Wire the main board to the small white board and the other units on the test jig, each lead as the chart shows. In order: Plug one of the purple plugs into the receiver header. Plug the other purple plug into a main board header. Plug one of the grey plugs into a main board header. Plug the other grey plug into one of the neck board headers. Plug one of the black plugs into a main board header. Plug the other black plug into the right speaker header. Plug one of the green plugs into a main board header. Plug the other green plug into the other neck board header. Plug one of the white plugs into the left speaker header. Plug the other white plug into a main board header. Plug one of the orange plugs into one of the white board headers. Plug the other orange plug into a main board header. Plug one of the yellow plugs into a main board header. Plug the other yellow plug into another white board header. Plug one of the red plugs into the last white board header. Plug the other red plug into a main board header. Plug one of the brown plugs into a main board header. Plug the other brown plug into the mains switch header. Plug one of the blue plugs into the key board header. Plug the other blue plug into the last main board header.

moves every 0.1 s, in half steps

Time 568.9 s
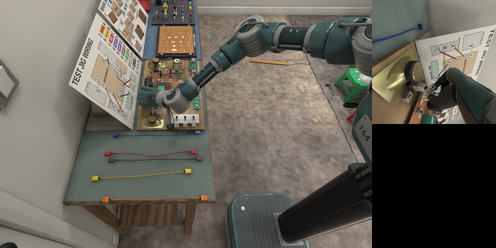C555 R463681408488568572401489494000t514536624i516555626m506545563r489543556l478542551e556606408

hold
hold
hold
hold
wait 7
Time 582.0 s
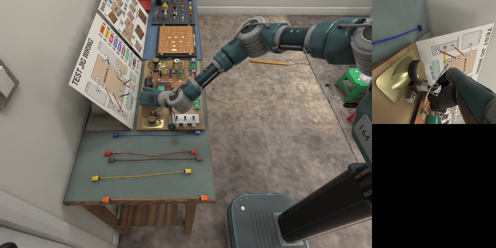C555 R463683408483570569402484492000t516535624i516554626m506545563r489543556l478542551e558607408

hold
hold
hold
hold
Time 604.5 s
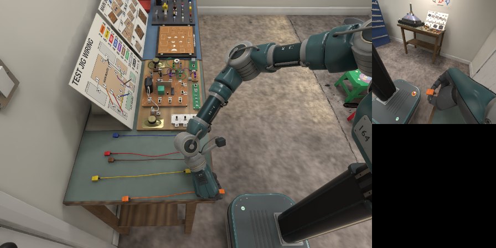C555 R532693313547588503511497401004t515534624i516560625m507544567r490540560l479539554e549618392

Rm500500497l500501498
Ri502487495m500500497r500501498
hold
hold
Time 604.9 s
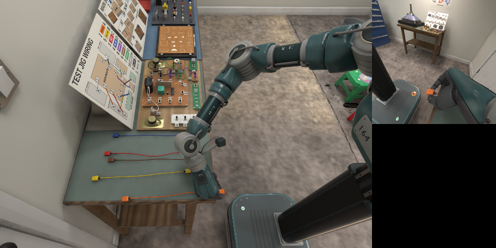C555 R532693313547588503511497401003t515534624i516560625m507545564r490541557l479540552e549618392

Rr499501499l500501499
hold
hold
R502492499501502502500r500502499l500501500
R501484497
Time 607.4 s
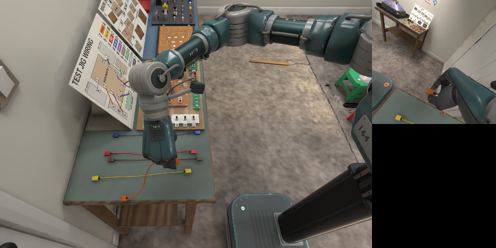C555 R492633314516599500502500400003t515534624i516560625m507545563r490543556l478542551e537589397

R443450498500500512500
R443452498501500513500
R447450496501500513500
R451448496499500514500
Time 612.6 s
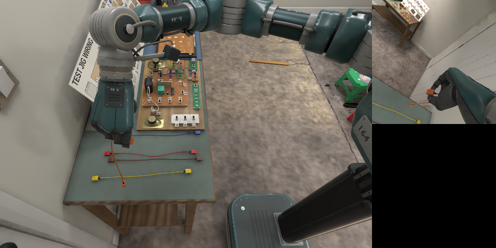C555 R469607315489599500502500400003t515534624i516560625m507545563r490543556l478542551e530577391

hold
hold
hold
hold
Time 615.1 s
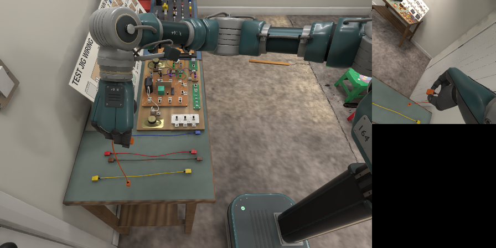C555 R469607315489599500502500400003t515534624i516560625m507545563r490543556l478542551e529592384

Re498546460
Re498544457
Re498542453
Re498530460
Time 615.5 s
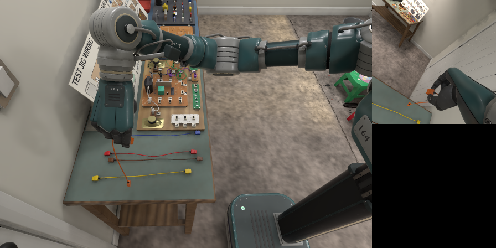C555 R469607315489599500502500400003t515534624i516560625m507545563r490543556l478542551e529602374

hold
hold
hold
R506498503
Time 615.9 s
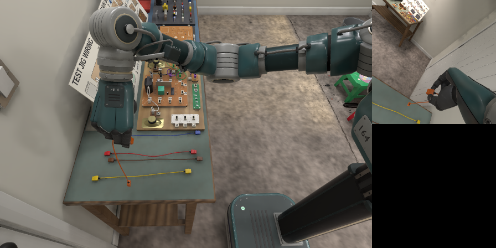C555 R469607315489599500502500400003t515534624i516560625m507545563r490543556l478542551e529604372

R511498507499500503500
R517496513
R522496518500500504500
R526496524501500506500e517504534
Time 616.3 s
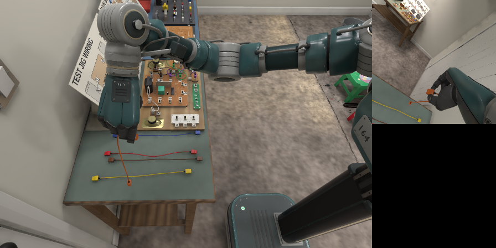C555 R472606318487599500502500400003t515534624i516560625m507545563r490543556l478542551e531605376

R529496530501500506500e522498550
R536496535499500505500
R542498540500500507500
R546496547501500509500
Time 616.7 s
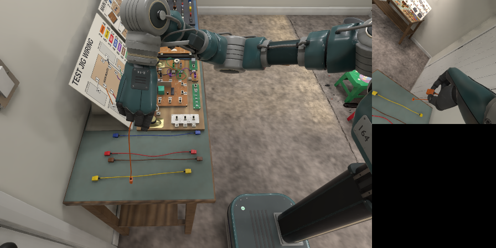C555 R479606326481598500502500400003t515534624i516560625m507545563r490543556l478542551e537607386

R548494551501500509500
R550496550501500509500
R550498550501500509500
R548500551501500509500
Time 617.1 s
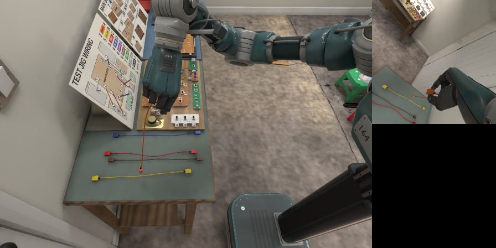C555 R489605338474597500502500400003t515534624i516560625m507545563r490543556l478542551e548609398

R548500551500500507500
R550500550500500507500
R551500549501500509500
R554502550501500509500e572504544
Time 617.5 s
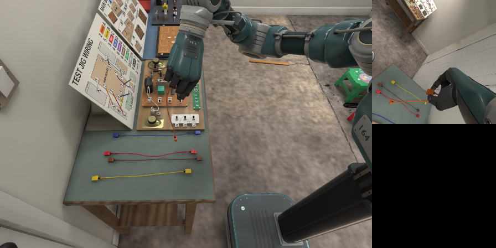C555 R499605349467595500501500400003t515534624i516560625m507545563r490543556l478542551e562610409

R552502551501500509500
R550504550501500509500
R549504548501500506500
R550504547501500506500e577510518
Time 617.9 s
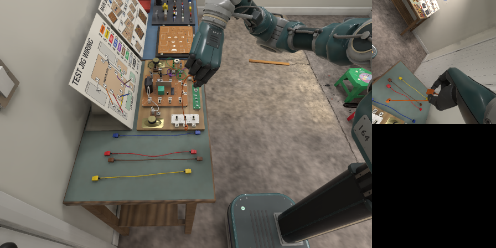C555 R510606361461592500501500400003t515534624i516560625m507545563r490543556l478542551e579610417

R550504547501500509500
R550508547501500509500
R552512546501500509500
R551516544501500509500
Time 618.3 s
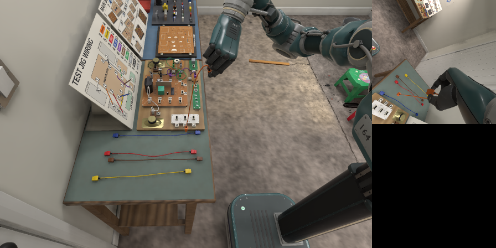C555 R521608372454589499501500400003t515534624i516560625m507545563r490543556l478542551e595617416

R550520543502500511500e574538476
R551522544502500511500e582528478
R553524543502500511500e584524474
R553530539500500512500e582526466
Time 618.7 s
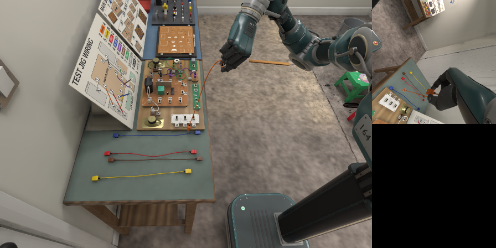C555 R531612382446584500501501400003t515534624i516560625m507545563r490543556l478542551e612624410

R551534533500500512500e586522462
R546536527500500512500
R540538521502500511500e560528447
R532544512502500511500e562518451
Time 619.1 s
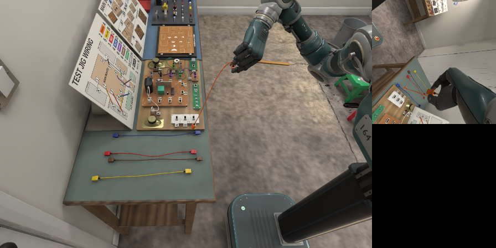C555 R541620388439579499502500400003t515534624i516560625m507545563r490543556l478542551e628630400

R528546505501500509500e566506455
R524546502501500509500
R521542500501500509500
R515538494500500507500
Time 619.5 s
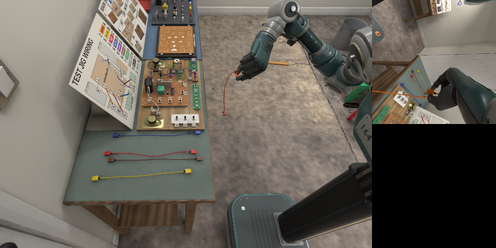C555 R547630389433574499502501400003t516534624i516560625m507545563r490543556l478542551e639633389

R512536489500500504500
R505532485500500504500
R501526486500500504500
R501520490
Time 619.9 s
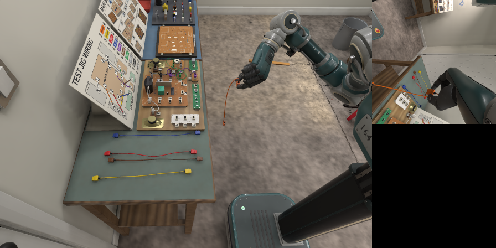C555 R548636387430571499502501400003t516534624i516560625m507545563r490543556l478542551e643636381

R500514493
R500508496500500500500
hold
hold
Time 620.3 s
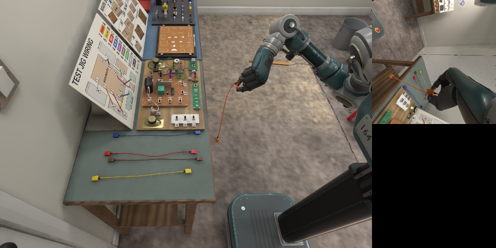C555 R548639386430571499502501400003t516534624i516560625m507545563r490543556l478542551e643636379

hold
hold
hold
hold
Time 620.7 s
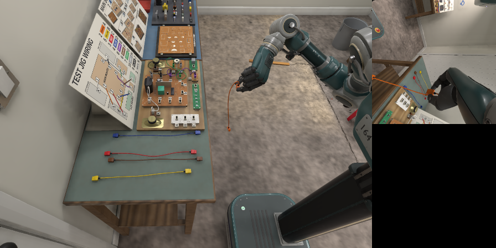C555 R548639387430571499502501400003t516534624i516560625m507545563r490543556l478542551e643636379

R498500497
hold
hold
hold
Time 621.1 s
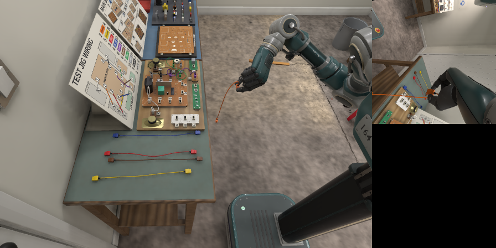C555 R548639386430571499502501400003t516534624i516560625m507545563r490543556l478542551e643636379

hold
hold
hold
hold
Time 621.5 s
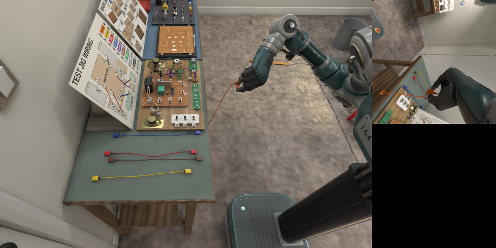C555 R548639386430571499502501400003t516534624i516560625m507545563r490543556l478542551e643636379

hold
hold
hold
hold
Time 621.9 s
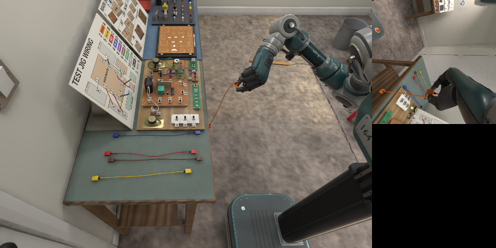C555 R548639386430571499502501400003t516534624i516560625m507545563r490543556l478542551e643636379

hold
hold
hold
hold
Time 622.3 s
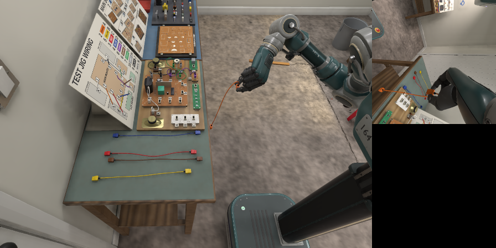C555 R548639386430571499502501400003t516534624i516560625m507545563r490543556l478542551e643636379

hold
hold
hold
hold
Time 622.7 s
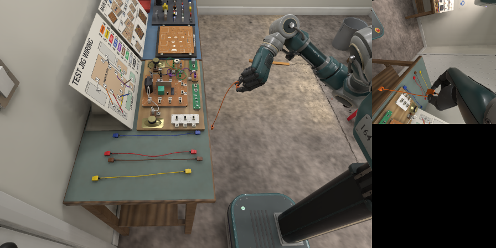C555 R548639386430571499502501400003t516534624i516560625m507545563r490543556l478542551e643636379

hold
hold
hold
hold
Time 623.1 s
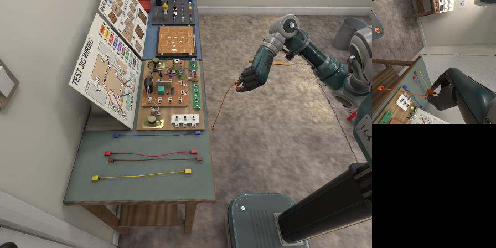C555 R548639386430571499502501400003t516534624i516560625m507545563r490543556l478542551e643636379

hold
hold
Rt501513496i503486495
hold
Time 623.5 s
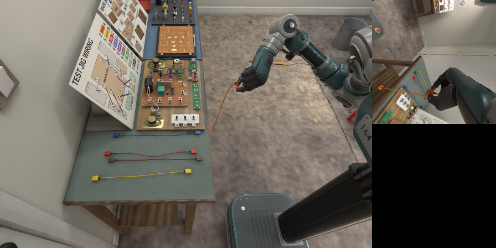C555 R548639386430571499502501400003t515534624i516560625m507545563r490543556l478542551e643636379

hold
hold
hold
hold
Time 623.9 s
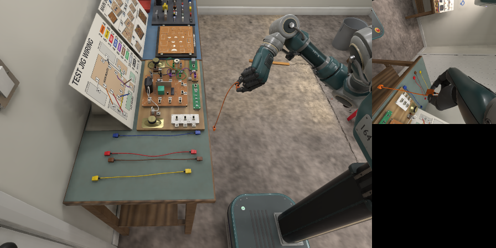C555 R548639386430571499502501400003t515534624i517560625m507545563r490543556l478542551e643636379

hold
hold
hold
hold
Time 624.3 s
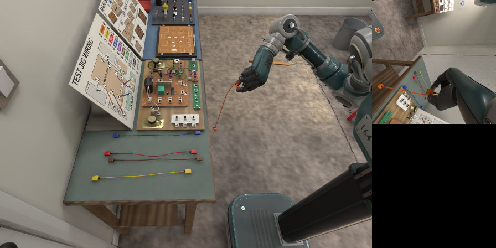C555 R548639386430571499502501400003t515534624i517560625m507545563r490543556l478542551e643636379

hold
hold
hold
hold
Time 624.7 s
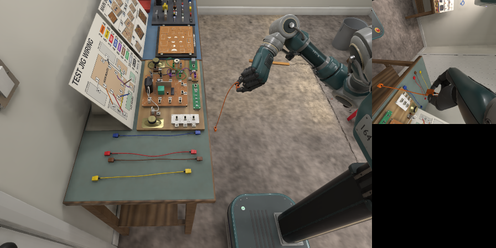C555 R548639386430571499502501400003t515534624i517560625m507545563r490543556l478542551e643636379

Rt503513496i501486495m500501499
hold
hold
hold
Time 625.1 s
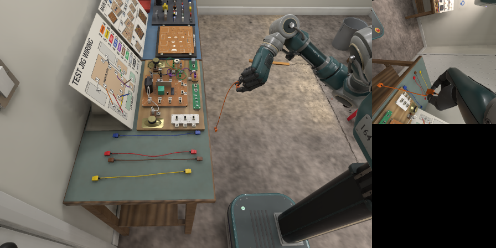C555 R548639386430571499502501400004t517534624i516559625m507545562r490543556l478542551e643636379

hold
hold
hold
hold
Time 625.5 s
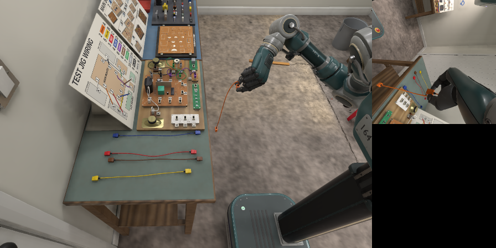C555 R548639386430571499502501400004t517534624i516559625m507545562r490543556l478542551e643636379

hold
R498500497
R493504495499500503500
R485508495
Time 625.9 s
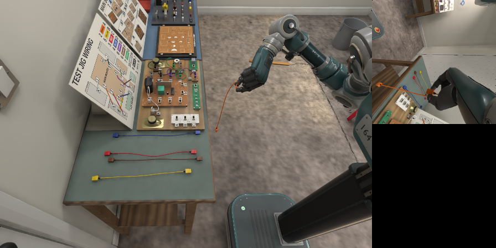C555 R547639386429570499502500400004t517534624i516559625m507545562r490543556l478542551e643637379

R480512493t500513496
R472518491
R465522488
R460524484501500502500
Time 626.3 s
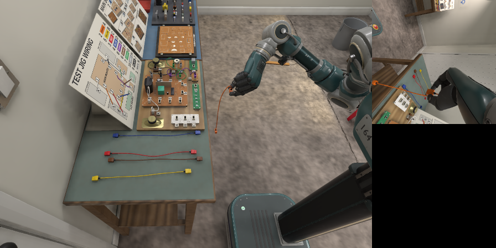C555 R542643385429570499502500400004t516534624i516559625m507545562r490543556l478542551e639638379

R459526485499500503500
R459528489499502503500
R458528492499502503500
R459528493498502504500
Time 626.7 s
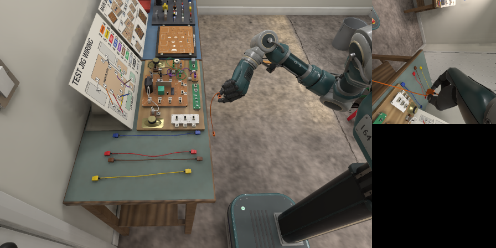C555 R532649382427569499501500400004t516534624i516559625m507545562r490543556l478542551e634641379

R459528493498502504500
R459526496498502504500
R459526496496504505500
R457526497496504505500
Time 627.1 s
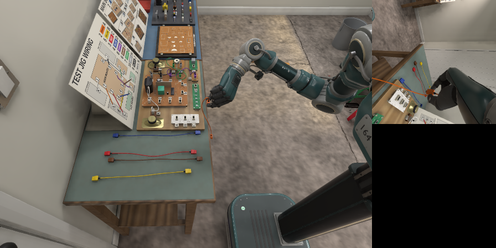C555 R523655382426567499499497400004t516534624i516559625m507545562r490543556l478542551e627644378

R456526495498502504500
R457526497499502503500e464514493
R460528498499502503500
R459530496498502501500
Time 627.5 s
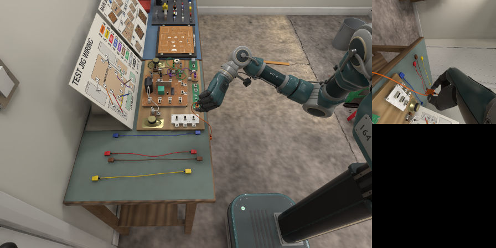C555 R513661382424565499498495400004t516534624i516559625m507545562r490543556l478542551e620647377

R460530498498502501500
R460528498
R462528499
R463530500
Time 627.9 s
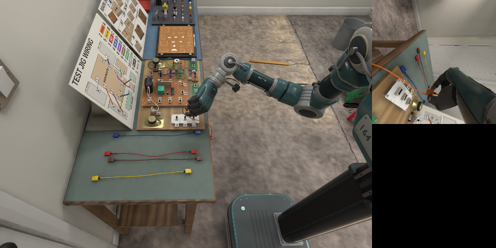C555 R504668382424565498497494400004t516534624i516559625m507545562r490543556l478542551e612648377

R464534498
R466534497
R471530498
R477524500
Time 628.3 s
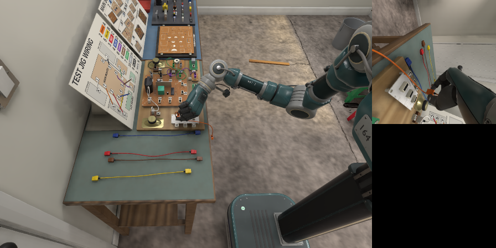C555 R496676382424565498497494400004t516534624i516559625m507545562r490543556l478542551e605649376

R486518499
R492514498
hold
hold
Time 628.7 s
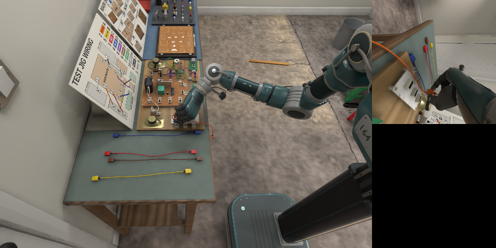C555 R493679382424565499497494400004t516534624i516559625m507545562r490543556l478542551e603649376

hold
hold
hold
hold
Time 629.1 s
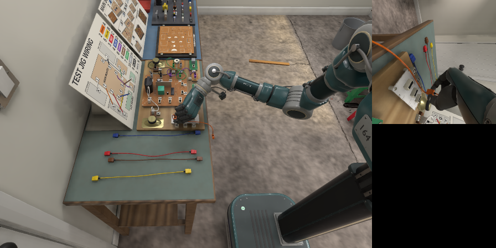C555 R493679382424565499497494400004t516534624i516559625m507545562r490543556l478542551e603649376

hold
hold
R503498498
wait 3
R499500498
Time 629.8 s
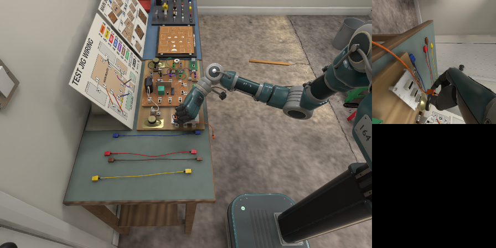C555 R493679382424565499497494400004t516534624i516559625m507545562r490543556l478542551e603649376

R495500499503498501500e489502497
R493500500505498501500
R492502498504498500500
R492502498504496500500
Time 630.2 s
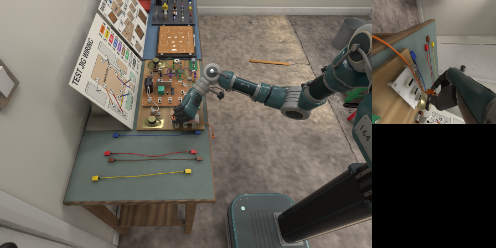C555 R491679382424565499498497400004t516534624i516559625m507545562r490543556l478542551e601649376

R490502499
R490502499504496502500
R492502498505496501500
R493500500
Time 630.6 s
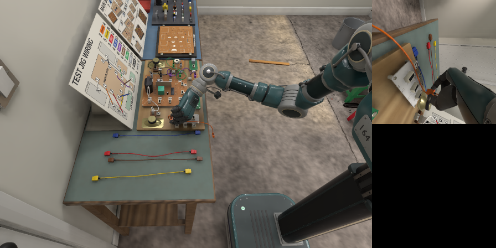C555 R489680382423564499501500400004t516534624i516559625m507545562r490543556l478542551e598649377

R492500502503498501500
R491500505504496500500
R494500506
R498500508
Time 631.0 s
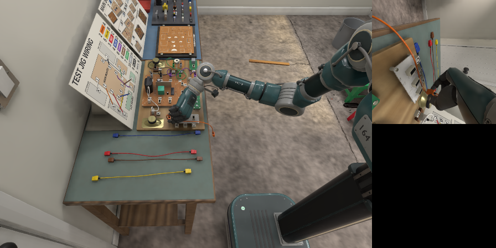C555 R487681383424564499503502400004t516534624i516559625m507545562r490543556l478542551e596648379

R501498509501500502500
R503498510
R505498509
R508498509
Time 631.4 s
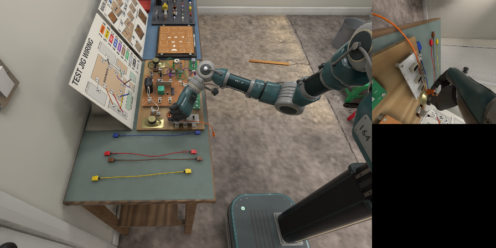C555 R488680386423564499503502400004t516534624i516559625m507545562r490543556l478542551e596648380

R510498506
R512500505
R512498505
R511498503
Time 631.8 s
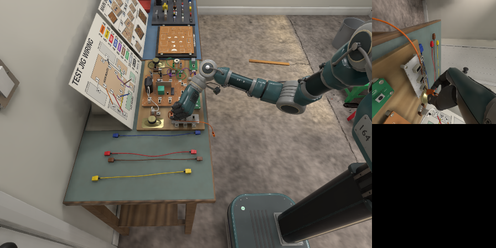C555 R490680387423564499503502400004t516534624i516559625m507545562r490543556l478542551e597647380

R513498502
R513498502
R513498499
R512498497
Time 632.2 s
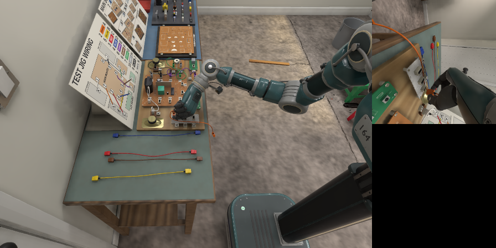C555 R492680388423564499503502400004t516534624i516559625m507545562r490543556l478542551e600647381

R512500497
R512500497
R512500497
R511498498
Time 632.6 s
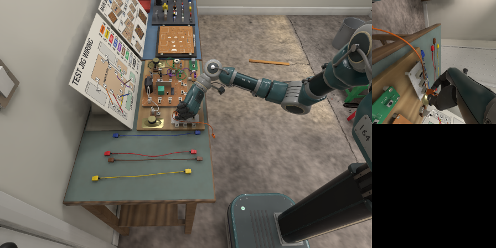C555 R494680387423564499503502400004t516534624i516559625m507545562r490543556l478542551e602647380

hold
hold
hold
hold
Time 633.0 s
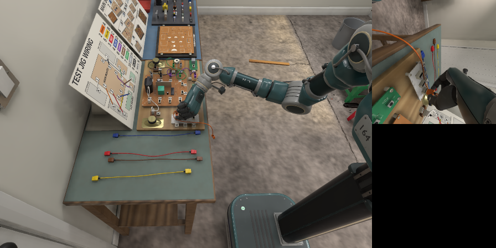C555 R495680388423564499503502400004t516534624i516559625m507545562r490543556l478542551e602647380

hold
hold
hold
hold
